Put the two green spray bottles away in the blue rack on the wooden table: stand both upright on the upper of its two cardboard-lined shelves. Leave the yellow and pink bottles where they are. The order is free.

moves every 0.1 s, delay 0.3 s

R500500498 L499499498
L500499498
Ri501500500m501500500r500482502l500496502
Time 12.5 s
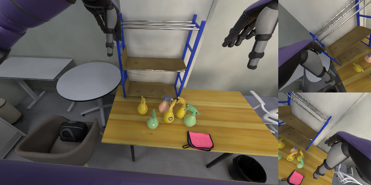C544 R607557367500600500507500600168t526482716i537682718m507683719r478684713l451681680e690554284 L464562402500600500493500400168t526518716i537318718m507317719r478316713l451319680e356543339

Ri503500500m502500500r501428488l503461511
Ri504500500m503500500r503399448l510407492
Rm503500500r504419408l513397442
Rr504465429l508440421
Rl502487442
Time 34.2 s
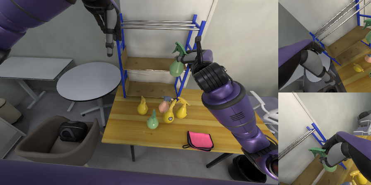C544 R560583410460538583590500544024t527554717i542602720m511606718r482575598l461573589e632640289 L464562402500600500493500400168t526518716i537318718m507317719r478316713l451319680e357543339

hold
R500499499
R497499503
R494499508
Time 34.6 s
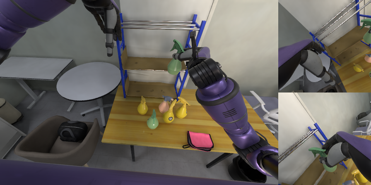C544 R559582410460538583590500543024t527554717i542602720m511606718r482575598l461573589e630640290 L464562402500600500493500400168t526518716i537318718m507317719r478316713l451319680e356543339

R492498515501500499500
R490498520e491493513
R489499524500500499500
R489499526
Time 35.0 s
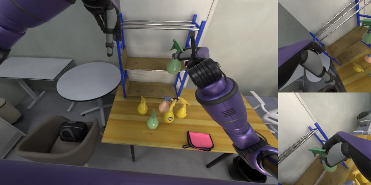C544 R557582415460537583590500544024t527554717i542602720m511606718r482575598l461573589e628640291 L464562402500600500493500400168t526518716i537318718m507317719r478316713l451319680e356543340

R489500528501500499500e488491513
R490502528
R490501528501500499500
R491501528501500499500e489492513
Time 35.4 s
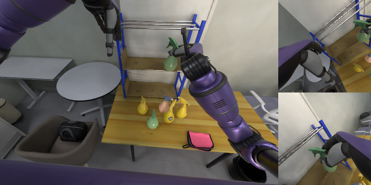C544 R552582426460538583590498544024t527554717i542602720m511606718r482575598l461573589e623636297 L464562402500600500493500400168t526518716i537318718m507317719r478316713l451319680e356543339

R492502528i497485495m500493497
R492503528
R493505525501500500500e490492510
R495504522502500499500
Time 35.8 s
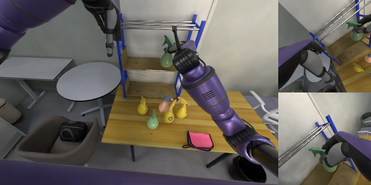C544 R549584440461539584590497544024t527554717i542602720m511606718r482575598l461573589e618633302 L464562402500600500493500400168t526518716i537318718m507317719r478316713l451319680e356543339

R497504516
R499506510
hold
R500500499
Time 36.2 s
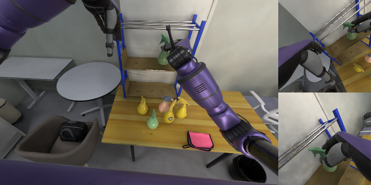C544 R546586450461538584590495544024t527554717i542602720m511606718r482575598l461573589e615631305 L464562402500600500493500400168t526518716i537318718m507317719r478316713l451319680e356543339

hold
hold
hold
R499500499
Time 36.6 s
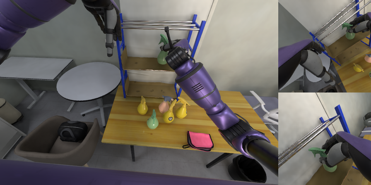C544 R546587452461538584590495544024t527554717i542602720m511606718r482575598l461573589e615631305 L464562402500600500493500400168t526518716i537318718m507317719r478316713l451319680e356543339

R499501499
R500502498
R500502498
R500502498
R500502498
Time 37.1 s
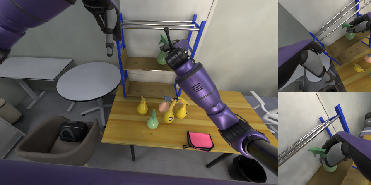C544 R546588452461538584590495544024t527554717i542602720m511606718r482575598l461573589e615631305 L464562402500600500493500400168t526518716i537318718m507317719r478316713l451319680e356543339

R500502498
R500502499
R501502499
R500502498e500497503
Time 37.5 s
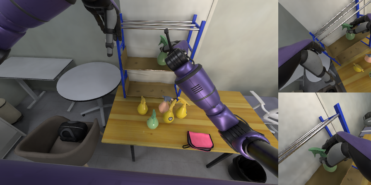C544 R546590451461538584590495544024t527554717i542602720m511606718r482575598l461573589e615632304 L464562402500600500493500400168t526518716i537318718m507317719r478316713l451319680e356543339

R500502498
R500502498
R500502499
R500502499
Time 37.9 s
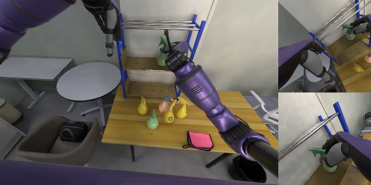C544 R546591451461537584590495544024t527554717i542602720m511606718r482575598l461573589e616633303 L464562402500600500493500400168t526518716i537318718m507317719r478316713l451319680e356543339

R499502499
R499503498
R499504498i496484494m500494497
R500498499
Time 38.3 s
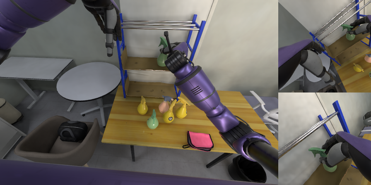C544 R546592452461537584590495544024t527554717i542602720m511606718r482575598l461573589e616633303 L464562402500600500493500400168t526518716i537318718m507317719r478316713l451319680e356543339

L500500499
R500499499
hold
L500498498
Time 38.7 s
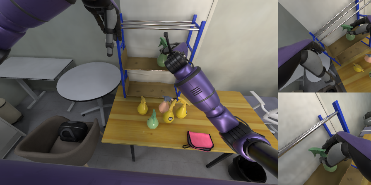C544 R546592452461538584590495544024t526554717i541602720m511605718r482575598l461573589e615633303 L464562402500600500493500400168t526518716i537318718m507317719r478316713l451319680e356543339

hold
Rt502512497i498491497m500497499
Rt500502500i500498500m500499500
Rt500499500i500501500m500501500l500500501
Rt500498500i500502500m500503500l500500501
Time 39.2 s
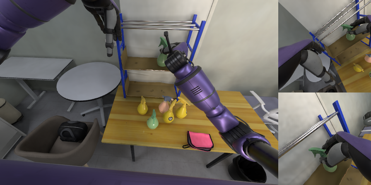C544 R546592452461537584590495544024t526554717i541602720m511605718r482575598l461573589e616633303 L464562402500600500493500400168t526518716i537318718m507317719r478316713l451319680e356543339

Rt500497500i500503500m500504500l501500500
Rt500495499i500508499m500507500r500499502l501499502
Rt500492500i500515500m500508501r500500506l500500505
Rt500495500i500511500r500499507l501498506
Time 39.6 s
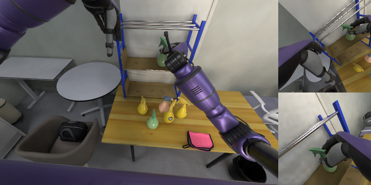C544 R546592452461538584590495544032t526550717i541606720m512609718r482575598l461573590e616633303 L464562402500600500493500400168t526518716i537318718m507317719r478316713l451319680e356543339

Rt500500501i500505500m500503501r500498505l503495507
Rr501495508l502496506
Rt500495500i500506500m500508500r500496507l501499507
Rt500486500i500515500m499516500r500498505
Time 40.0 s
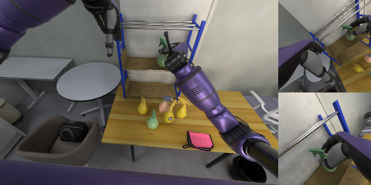C544 R546592452461538584590495544046t526545718i541618720m512617719r482573607l463568598e615633303 L464562402500600500493500400168t526518716i537318718m507317719r478316713l451319680e356543339

Rt500482500i500518500m499519500r500500503
Rr500501503l500500501
hold
hold
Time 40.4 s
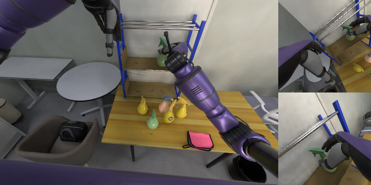C544 R546592452461538584590495544079t526530718i541635720m511635719r483570614l463569603e615633303 L464562402500600500493500400168t526518716i537318718m507317719r478316713l451319680e356543339

hold
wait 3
R501499492
R503498484
R505497476
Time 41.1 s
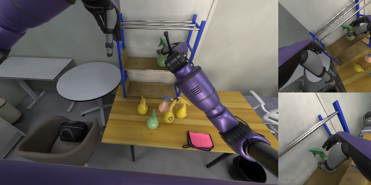C544 R546592452461538584590495544085t526526718i541637720m511638719r483570615l462569604e615633303 L464562402500600500493500400168t526518716i537318718m507317719r478316713l451319680e356543339

R507496471e509504493
R508495466
R509496463e512506488
R510497461
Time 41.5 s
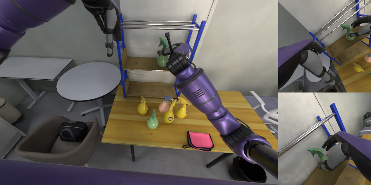C544 R547592444461537584590495544085t526526718i541637720m511638719r483570615l462569604e619636299 L464562402500600500493500400168t526518716i537318718m507317719r478316713l451319680e356543339

R511497461e515506486
R514499463499498500500
R518500465499495500500
R522501467499493500500e537502473
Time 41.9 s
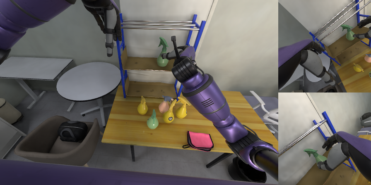C544 R553590426461537584590495543085t526526718i541638720m511638719r483570615l462569604e625640292 L464562402500600500493500400168t526518716i537318718m507317719r478316713l451319680e356543339

R525503468499492500500
R529504470499492500500
R532505473499493501500e548494462
R535505477500493501500
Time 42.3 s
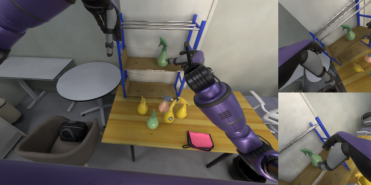C544 R561591412454538580586496551085t526526718i541638720m511638719r483570615l462569604e640642280 L464562402500600500493500400168t526518716i537318718m507317719r478316713l451319680e356543339

R537506480500493500500
R538508482499493500500e549481457
R538508483499493500500
R539508484500493501500e545473455
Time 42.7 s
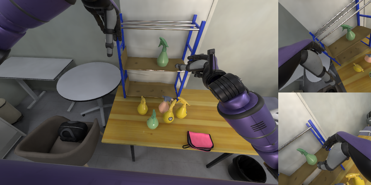C544 R572594403446538575580497559085t526526718i541638720m511638719r483570615l462569604e661639261 L464563402500600500493500400168t526518716i537318718m507317719r478316713l451319680e356543339

R541508485500494501500
R542508486500494500500e538465457
R541508487500494500500
R537508488500495500500e527464469
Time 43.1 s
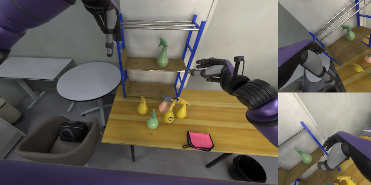C544 R588598397437538568573499569085t526526718i541638720m511638719r483570615l462569604e683626239 L464562402500600500493500400168t526518716i537318718m507317719r478316713l451319680e356543339

R532508490500497500500
R525507492499498500500
R518505494499499500500
R511502496
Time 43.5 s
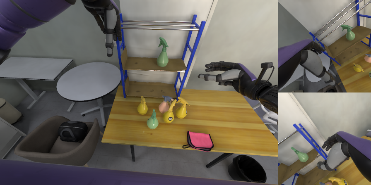C544 R604602391429538560564499576085t526526718i541638720m511638719r483570615l462569604e698607220 L464562402500600500493500400168t526518716i537318718m507317719r478316713l451319680e356543340

hold
hold
hold
hold
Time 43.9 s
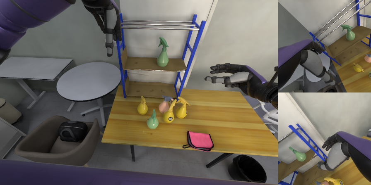C544 R609603390428538558563500578085t526526718i541638720m511638719r483570615l462569604e701601215 L464562402500600500493500400168t526518716i537318718m507317719r478316713l451319680e356543340

Li501500500m501500500r500514502l500503501
Li503500500m502500500r500565492l503535511
Li504500500m503500500r503606446l509588496
Lm503500500r504586412l512604448
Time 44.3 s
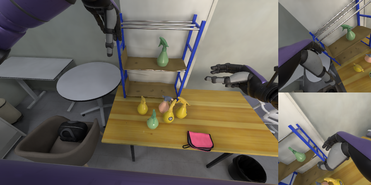C544 R609603390429538559564500577085t526526718i541638720m511638719r483570615l462569604e700602216 L464562402500600500493500400168t526518716i537318718m507317719r478320713l451321681e356543339

Lr503537421l507563419
Lr501504462l502517439
Ll501498474
Lr501500497l501499493
